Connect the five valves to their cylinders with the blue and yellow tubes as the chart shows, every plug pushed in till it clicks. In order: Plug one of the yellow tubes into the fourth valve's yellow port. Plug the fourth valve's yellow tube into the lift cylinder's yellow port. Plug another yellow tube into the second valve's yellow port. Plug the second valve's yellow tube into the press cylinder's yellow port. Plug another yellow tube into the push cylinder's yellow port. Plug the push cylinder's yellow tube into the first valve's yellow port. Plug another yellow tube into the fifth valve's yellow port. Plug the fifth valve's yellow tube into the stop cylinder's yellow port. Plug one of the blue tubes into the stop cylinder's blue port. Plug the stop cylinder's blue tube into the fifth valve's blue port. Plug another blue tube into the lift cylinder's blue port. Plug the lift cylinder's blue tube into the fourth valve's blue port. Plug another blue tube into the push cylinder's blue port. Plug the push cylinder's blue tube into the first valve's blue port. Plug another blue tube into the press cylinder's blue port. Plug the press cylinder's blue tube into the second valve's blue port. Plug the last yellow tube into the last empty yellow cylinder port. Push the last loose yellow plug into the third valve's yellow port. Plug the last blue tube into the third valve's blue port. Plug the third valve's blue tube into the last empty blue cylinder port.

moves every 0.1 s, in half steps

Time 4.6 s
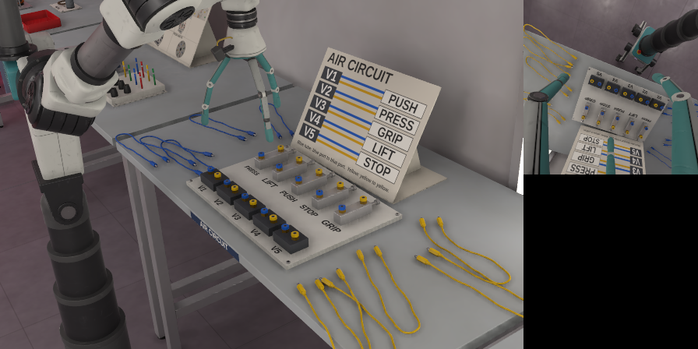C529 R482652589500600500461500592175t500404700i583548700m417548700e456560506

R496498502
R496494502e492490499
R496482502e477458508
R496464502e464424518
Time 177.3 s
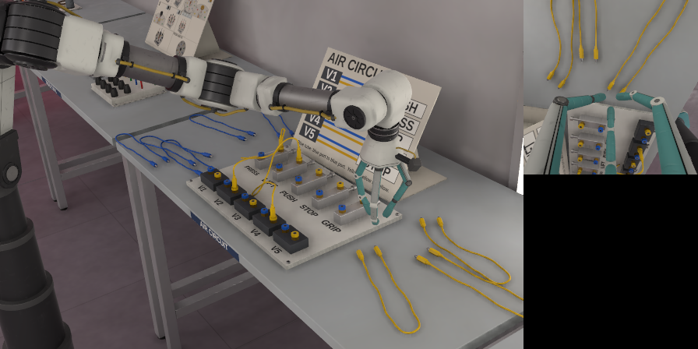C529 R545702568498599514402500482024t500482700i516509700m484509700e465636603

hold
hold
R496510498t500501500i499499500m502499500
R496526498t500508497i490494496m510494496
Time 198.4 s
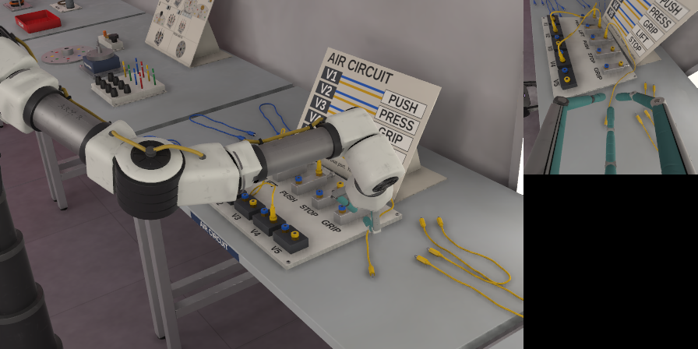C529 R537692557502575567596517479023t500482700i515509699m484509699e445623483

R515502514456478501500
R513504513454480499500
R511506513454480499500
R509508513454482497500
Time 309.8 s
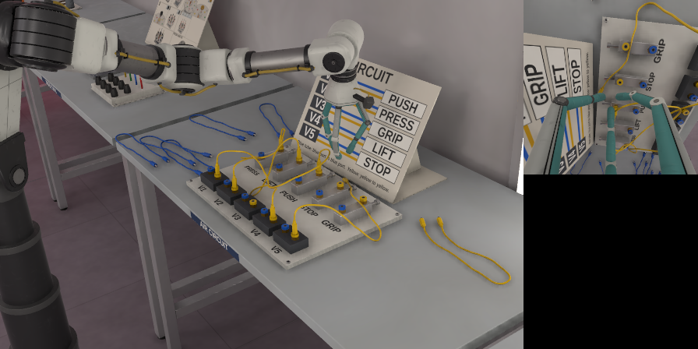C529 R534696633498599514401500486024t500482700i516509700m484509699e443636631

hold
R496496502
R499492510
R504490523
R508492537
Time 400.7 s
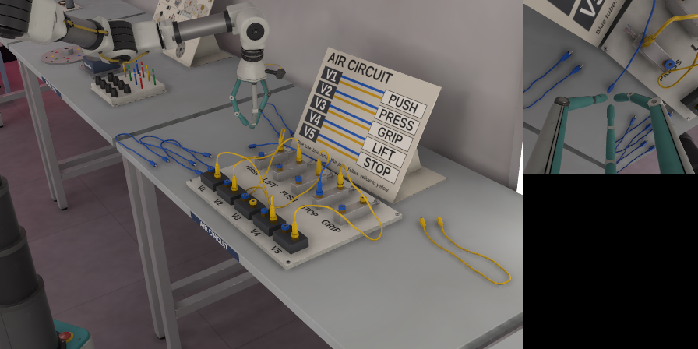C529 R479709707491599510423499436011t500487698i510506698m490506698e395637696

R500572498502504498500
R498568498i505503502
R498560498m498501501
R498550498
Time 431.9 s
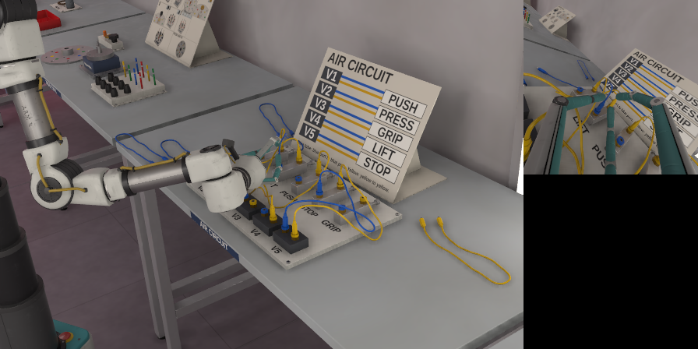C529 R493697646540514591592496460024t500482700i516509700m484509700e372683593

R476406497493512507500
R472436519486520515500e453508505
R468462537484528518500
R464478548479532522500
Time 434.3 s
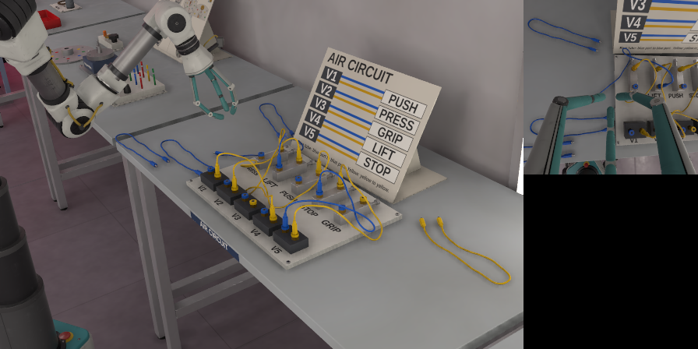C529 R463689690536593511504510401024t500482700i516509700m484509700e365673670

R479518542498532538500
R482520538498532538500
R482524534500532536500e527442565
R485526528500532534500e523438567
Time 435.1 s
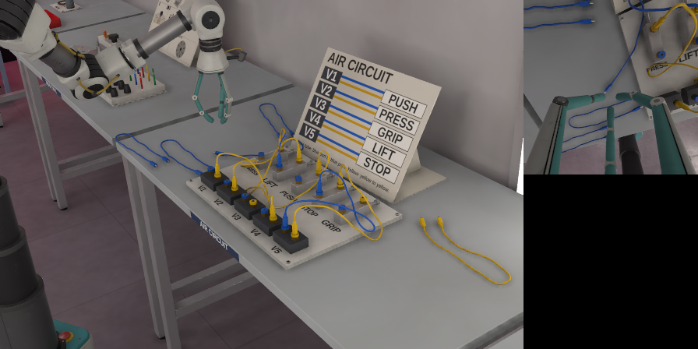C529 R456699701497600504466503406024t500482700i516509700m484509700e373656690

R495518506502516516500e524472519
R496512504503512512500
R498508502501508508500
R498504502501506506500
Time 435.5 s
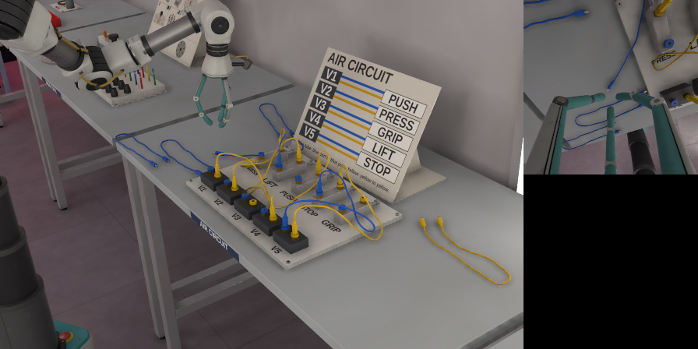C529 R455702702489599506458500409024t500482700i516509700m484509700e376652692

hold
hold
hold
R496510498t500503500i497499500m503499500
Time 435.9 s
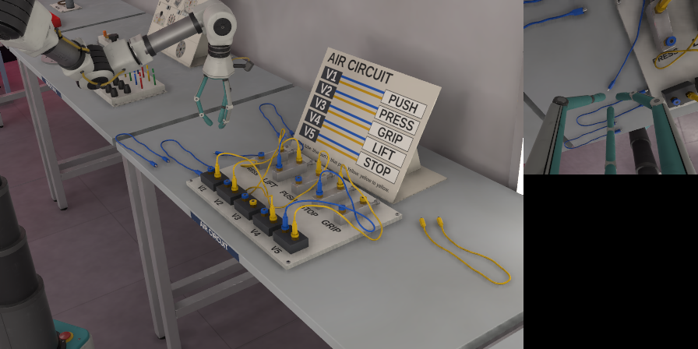C529 R455702702487599506457500410024t500482700i516509700m484509700e376652692

R498526498500502498500t500504499i495497498m506497498
R498548498t500513496i484491494m517491494
R498562498500504500500t500503499i497498499m504498499
R498570498500504500500t500509497i489493496m511494496
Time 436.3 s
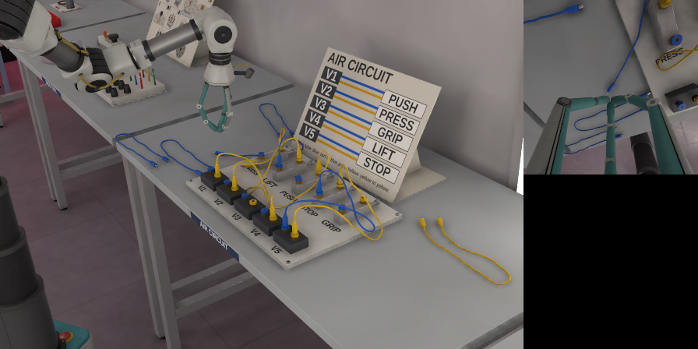C529 R456709702488599506456500410001t500492697i506503696m495503697e375654691

R498572498500506500500t500494502i507504503m492505503
R498568498
R498560498
R498550498t500498501i502502501
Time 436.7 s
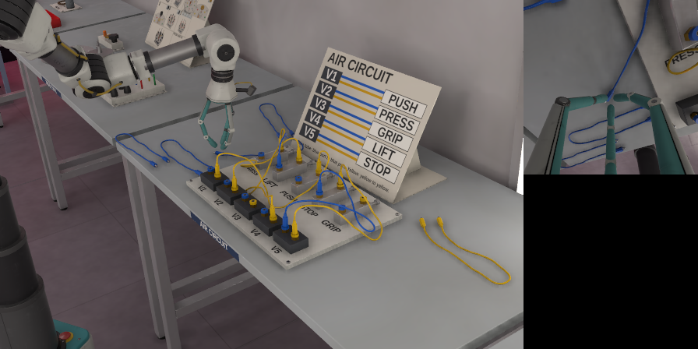C529 R456720702487599506454500411015t500486699i512507699m488507699e375657689

R498540500
R496530500
R496520500
hold
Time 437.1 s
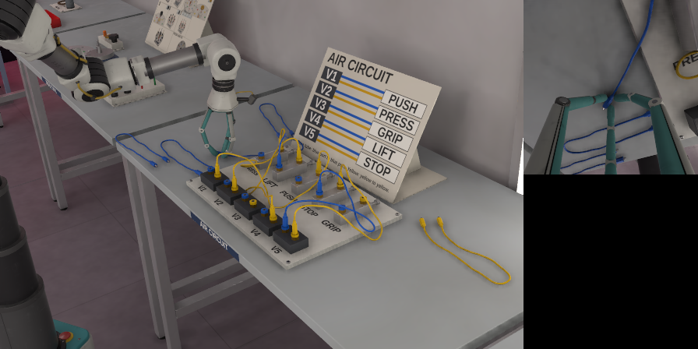C529 R456726702488599506453500412016t500485699i511507699m487508699e374658687

hold
Rt500503500i500499501m502498500
Rt500505500i499498501m504497500
Rt500501500m500499500
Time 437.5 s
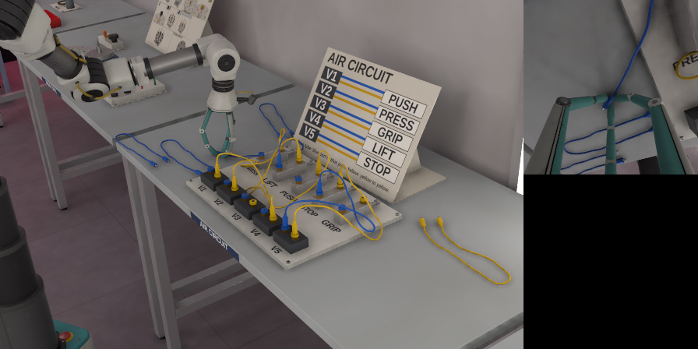C529 R456726702488599506453500412014t500486700i510507698m488507700e374658687

Rt500499500i502500501
Rt500511496i490493496m514491494
Rt500522492i478487490m527484487
R496506500500500500500t500530487i468481483m534479481
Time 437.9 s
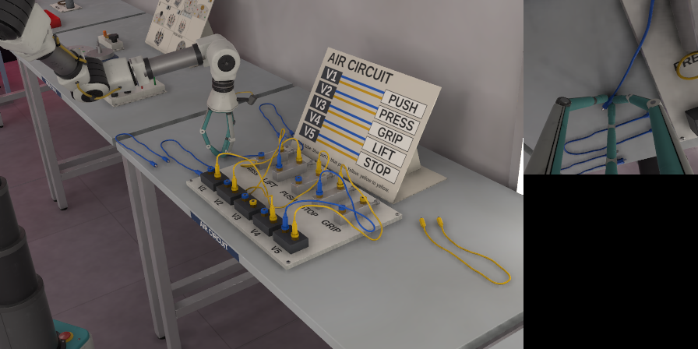C529 R456726702488599507453500412006t500488699i506506697m496506697e374658687

R494504497i472481484m524480486
Rm522479487
Ri472482484m527480484
hold
hold
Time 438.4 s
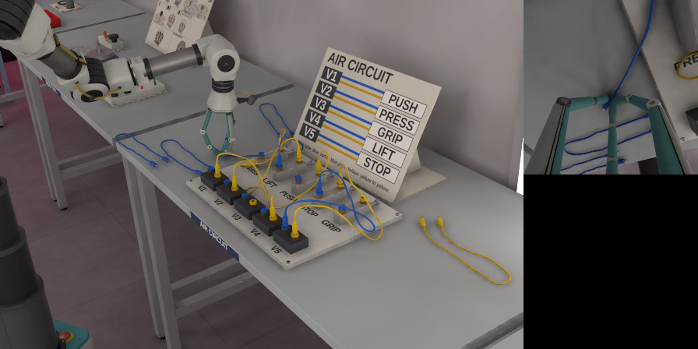C529 R456726702489599507453501412005t500489698i506505697m497506696e374659687

R494492497
R494478497
R496460500
R498444500t500520492i480486490m518485490
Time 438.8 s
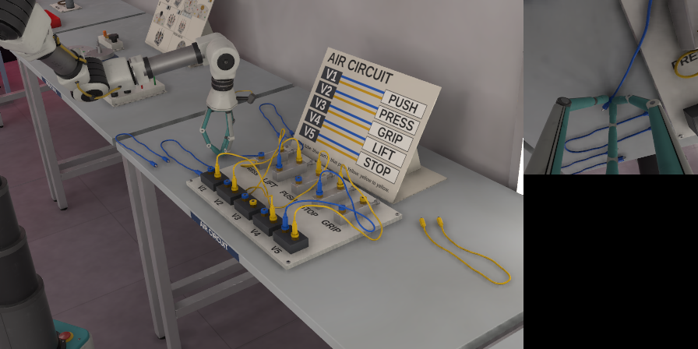C529 R456724702488599507453500412005t500489698i506506697m498507696e374658688

R496442500t500519493i482487491m516485491
R496448500
R496458500
R496470500
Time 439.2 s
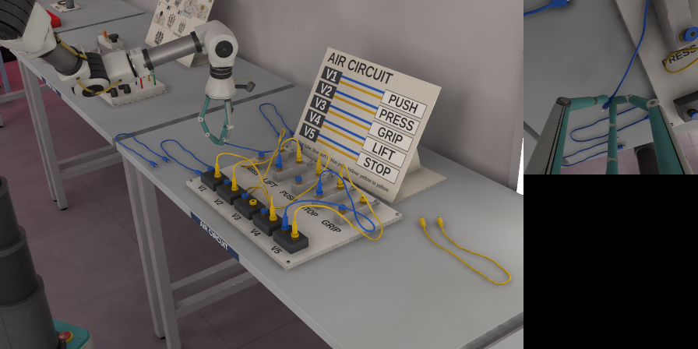C529 R456716702488599507453500412005t500489698i506506697m497507697e374656690

R498482498
hold
R498494498
hold
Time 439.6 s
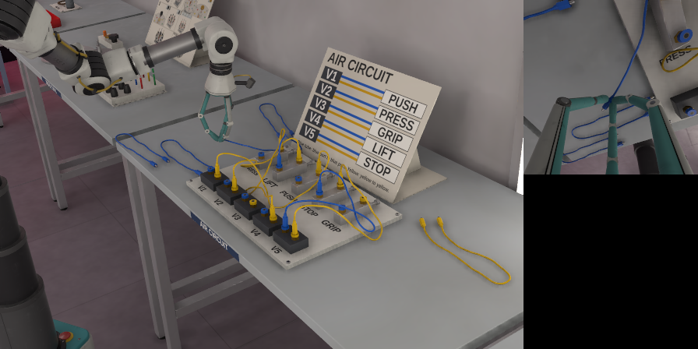C529 R456714702488599507453500412005t500489698i506506697m497507697e375655690

R496496500
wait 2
R496486500501502494500
R494474501500504486500
R492458501498508478500
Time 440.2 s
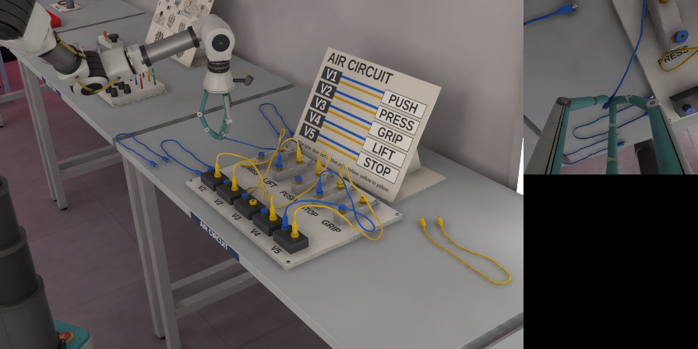C529 R456712702492599507452502412005t500489698i506506697m497507697e373655691

R488442503497510470500
R487426505496512461500e431506504
R487414507495514457500t500520492i480486490m518484490e423506502
R487404509493516455500t500523491i476484488m522483488e426510494
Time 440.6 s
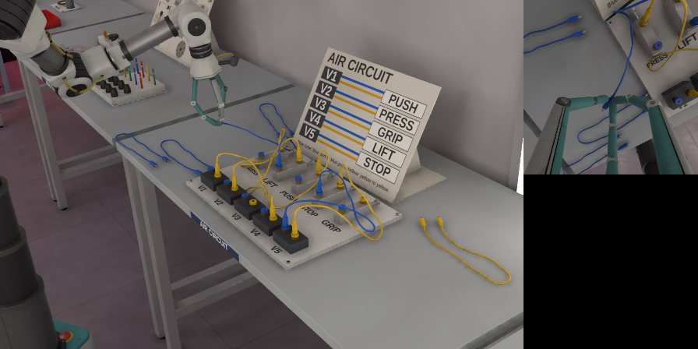C529 R456700702514599504448511416005t500489698i506505697m497506697e361656692

R487400509493518453500t500526489i473482485m525481485e440522481
R489396511491518453500t500527489i472481484m526480485e458536465
R491394509491518453500t500524490i475483486m523482487e481546454
R493390509489516455500t500527489i472482484m526480485e495540457
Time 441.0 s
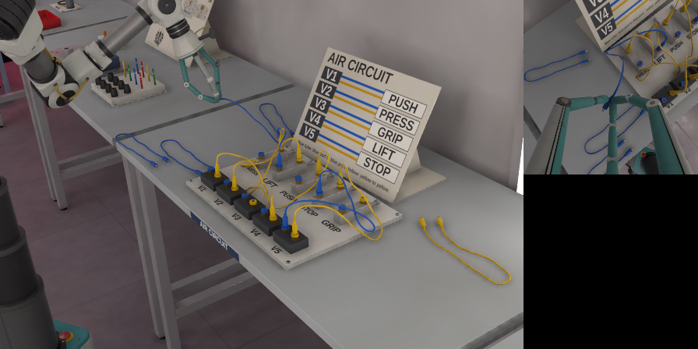C529 R456683704540592497444521420005t500489698i506505697m498507697e352661687

R493390507489516455500e499528470
R496386504487516454500e513524475
R498386500487516454500m526480484e527524475
R501386490485516454500t500524491i475484487m522482487e533520475
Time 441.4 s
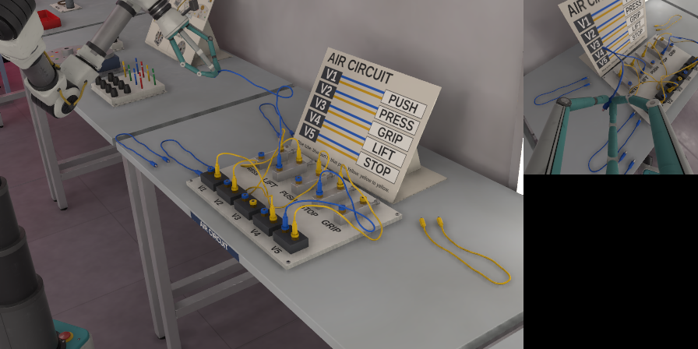C529 R458664704561578486443530424005t500489698i506505697m498507697e353665682

R506390479483514454500t500526489i473482485m524480485e532516479
R512396461483512456500t500524490i475484486m522482487e531520473
R517406441481510456500t500519493i481487491m516485491
R524426414481508458500
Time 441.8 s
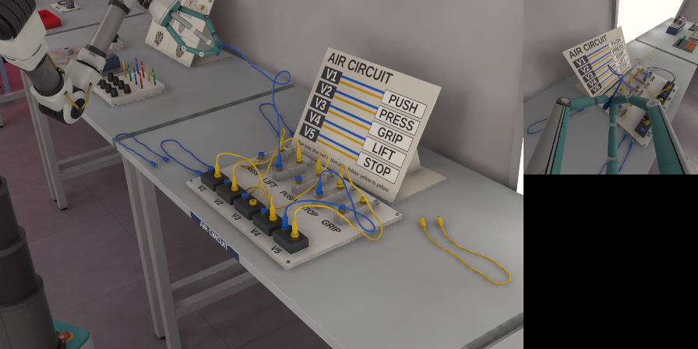C529 R461646696577559474447537424005t500489698i506505697m498507697e358669678

R528446390478504459500
R530472373480498464500
R531492365479494468500
R532512361481490474500e488564354
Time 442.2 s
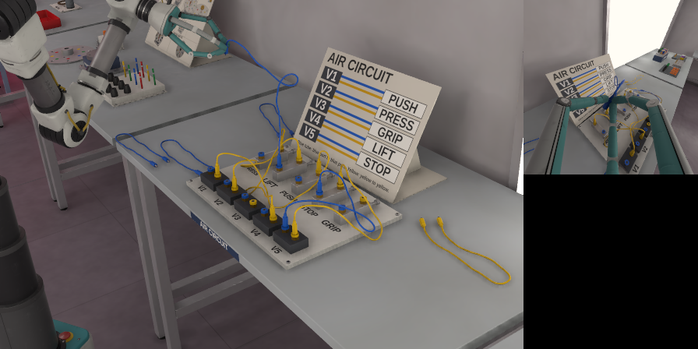C529 R467641676587539470455538419005t500489698i506506698m498507697e361678662

R532524359482488478500t500521492i479486489m518484490e482558339
R530534358484484480500t500519493i481487490m516485491e473550322
R528542360484482482500e467538303
R527548362484480484500e459520288
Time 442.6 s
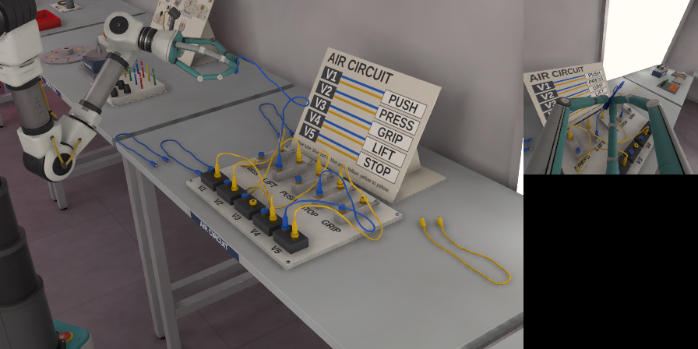C529 R473646653593527475466534412005t500489698i506505697m498507697e356687634

R525554366483478486500e436500298
R525560368483474488500e402482330
R522564370483472490500e388468353
R522570370481468490500t500521492i479486489m518484490e384456368
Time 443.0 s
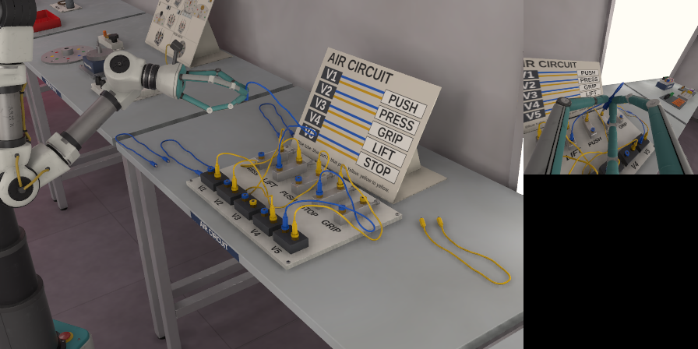C529 R479656633597519487482527405005t500489698i506505697m498507697e343686604

R522576374479466490500t500523491i476484487m521482488e397448380
R522582378479462490500t500526489i472482485m525480485e411444396
R519584385479458492500t500524490i475484486m522482487e434446406
R515582399477456491500t500519493i481487490m516485491e458448411
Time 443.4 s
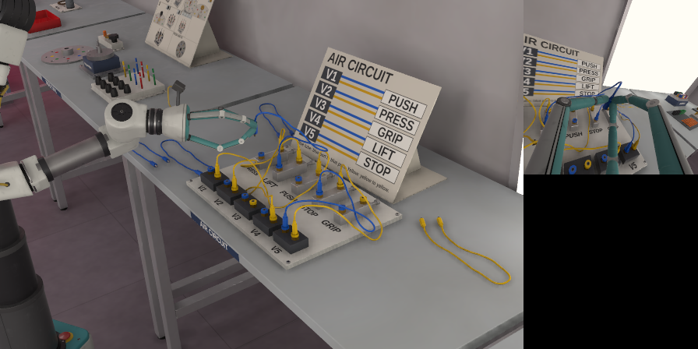C529 R483670615599514506504515401005t500489698i506505697m498507697e327677586

R512580413477456491500
R510576429477458491500
R508572445477458493500
R504568462479460494500
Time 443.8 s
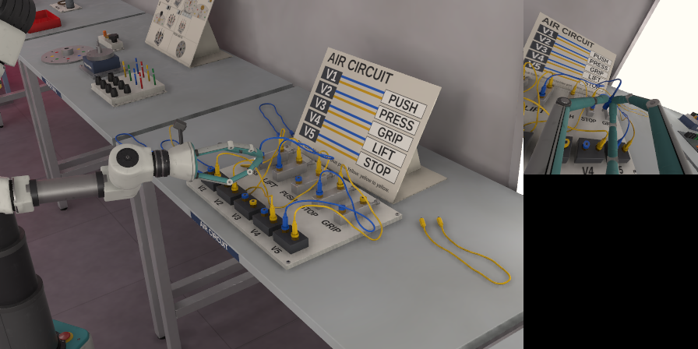C529 R484683604595512528528501404005t500489698i506505697m498507697e325670573

R503566474481464494500
R500572486486474496500
R498580496
R498576502
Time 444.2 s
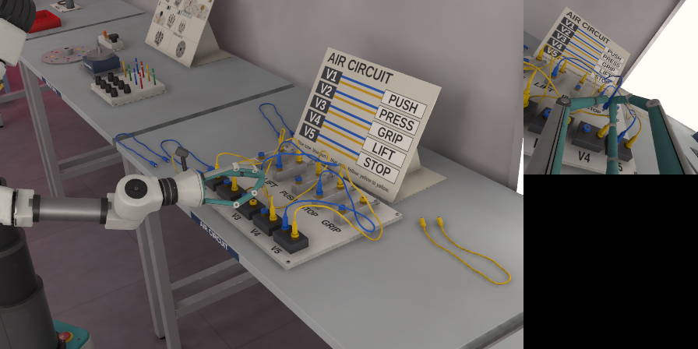C529 R484695602591513540541494409005t500489698i506505697m498507697e329668568

R497568506e511532544
R498552504e510526535
R498538504e511520527
Re509510513
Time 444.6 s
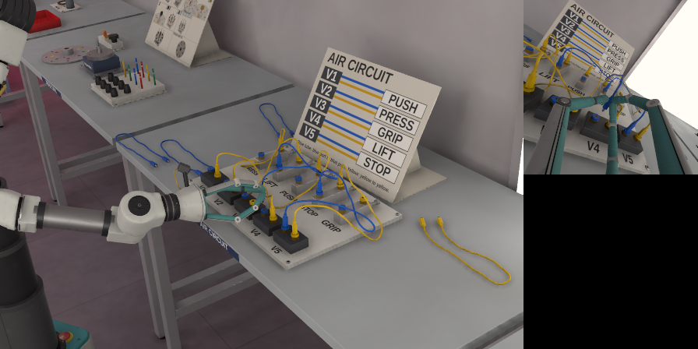C529 R484704602591513540541494409005t500489698i506505697m498507697e330673574

R500510502
hold
hold
hold
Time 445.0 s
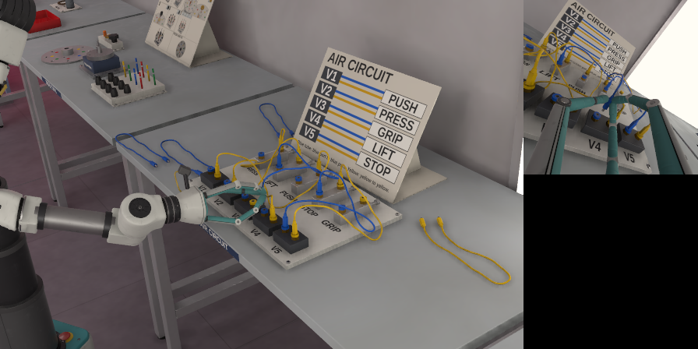C529 R484705602591513540541494409005t500489698i506505697m498507697e330673575

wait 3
R500498504
hold
hold
R498500504502500500500
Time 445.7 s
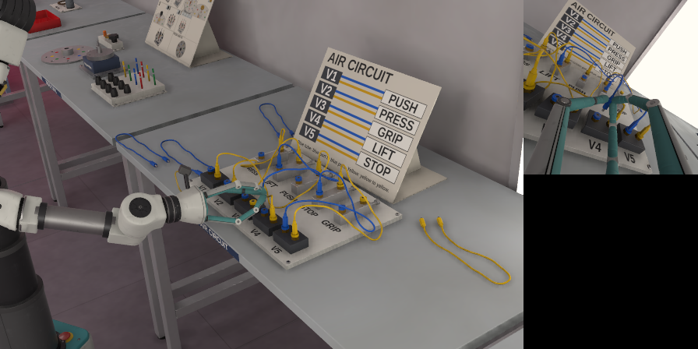C529 R484705603591513540541494409005t500489698i506505697m498507697e330673575

R496504504504502502500
R494508503506502503500
R494510503508502503500
R494510501508500503500
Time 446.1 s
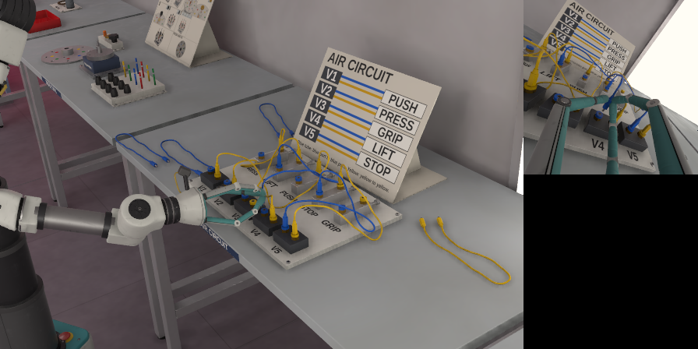C529 R484706603591513540541497409005t500489698i506505697m498507697e330674576

R494510501508500505500
R500508502
R504508504
R508506505
